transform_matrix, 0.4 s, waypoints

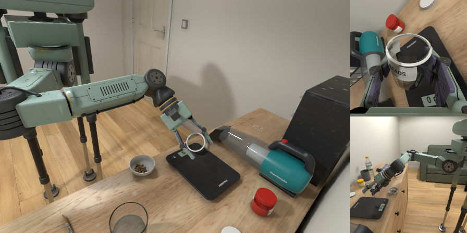R 778 258 117, 74 25 -62, -29 -73 -63, 57. Camera 1055 -126 482, -63 60 -50, 64 76 11
matrix: 0.608 -0.286 0.740 0.778 -0.642 -0.725 0.248 0.258 0.466 -0.627 -0.625 0.117; gripper: 0.057

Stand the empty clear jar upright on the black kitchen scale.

matrix: 0.571 -0.178 0.802 0.795 -0.437 -0.892 0.113 0.273 0.695 -0.415 -0.587 0.106; gripper: 0.040
